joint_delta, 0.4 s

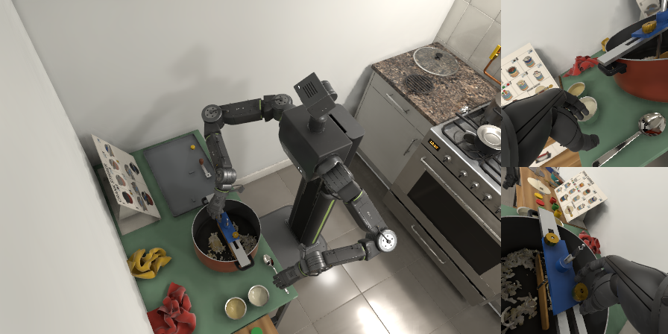R joints 78 29 -96 108 48 -57 52, 492 15 177, 0 0 -100, 78 63 0, 12, tips -3 21 105, 27 55 106, 5 37 62, -8 34 56, -18 33 50. L joints -35 50 24 125 58 -55 16, 371 357 123, 0 -24 -97, -100 0 0, 35, tips 13 -15 105, 18 -63 105, 3 -63 105, -10 -64 102, -24 -66 92. Torso joints 819. Base. Camera 820 720 1620, -33 -49 -81, -88 48 6

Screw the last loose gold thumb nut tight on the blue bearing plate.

R500500500500500500500488t511512500i494488497m500500499l500500500 L500500500500500500500501t500500499i500500500m500500500r500500500l500500500 B500500500
